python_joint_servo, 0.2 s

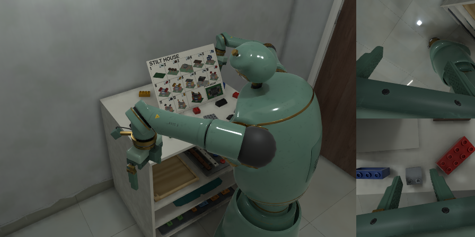R joints 108 72 -94 63 -105 101 -114, 555 -553 47, 8 25 -97, 95 -31 0, 50. L joints 50 141 -27 120 164 -98 31, 327 467 255, 0 0 -100, 0 -100 0, 110. Torso joints 145. Base. Camera -47 945 926, 39 -69 -61, -86 -50 2
right.servo_j([1.888, 1.258, -1.633, 1.101, -1.828, 1.766, -1.986])
right.gripper.move(0.050)
left.servo_j([0.868, 2.459, -0.465, 2.089, 2.860, -1.714, 0.534])
left.gripper.move(0.110)
torso.move(0.145)
base.move(0.000, 0.000, 0.000)

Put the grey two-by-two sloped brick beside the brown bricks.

right.servo_j([1.870, 1.277, -1.622, 1.140, -1.819, 1.732, -1.911])
